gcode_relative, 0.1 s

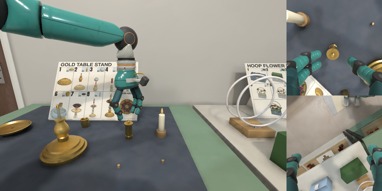R 424 -302 313, 0 0 -100, 0 100 0, 126, tips 0 -75 146, 12 74 147, -12 74 147. L 532 320 110, 0 0 -100, -99 16 0, 50, tips 0 34 145, 12 -33 147, -12 -33 147. Base. Camera 188 49 290, 82 50 -26, 52 -85 0

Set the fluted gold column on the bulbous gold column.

T2 G91 G1 X-0.5 Y0.7 Z-6.2 A0.0 B0.0 C0.0 S50.5
